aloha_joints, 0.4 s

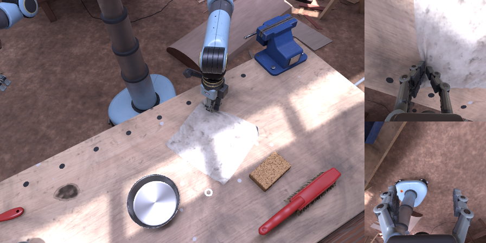R joints 29 0 86 0 -115 0, 515 -241 980, 0 0 -100, 0 -100 0, 104. L joints 4 46 81 46 -88 64, 380 544 890, 0 0 -100, 94 -34 0, 3. Torso joints 585. Camera 880 651 1626, -49 -22 -85, -28 96 -9
[0.076, 0.803, 1.415, 0.805, -1.532, 1.113, 0.03, 0.513, -0.001, 1.501, -0.001, -2.007, 0.000, 1.00, 0.585]

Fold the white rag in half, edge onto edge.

[0.103, 0.840, 1.484, 0.827, -1.608, 1.160, 0.06, 0.513, -0.001, 1.500, -0.001, -2.007, 0.000, 1.00, 0.585]
